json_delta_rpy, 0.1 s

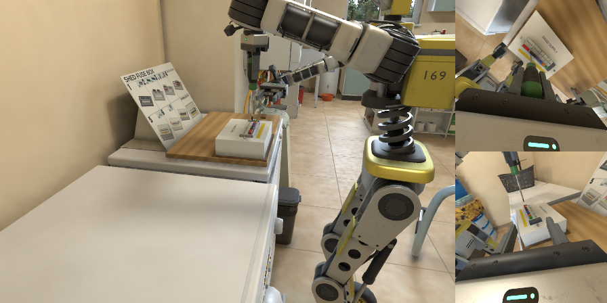R 425 -205 999, 6 99 -14, 100 -6 0, 60. L 408 20 1124, 0 0 -100, 63 -77 0, 29. Base. Camera 100 948 1277, 36 -85 -39, -92 -39 -1

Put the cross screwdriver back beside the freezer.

{"right": {"position": {"x": -0.4, "y": 3.3, "z": 4.1}}, "left": {"position": {"x": 0.0, "y": -8.1, "z": -0.1}, "rotation": {"roll": 0.0, "pitch": 0.0, "yaw": -3.8}, "grip": 0.17}}
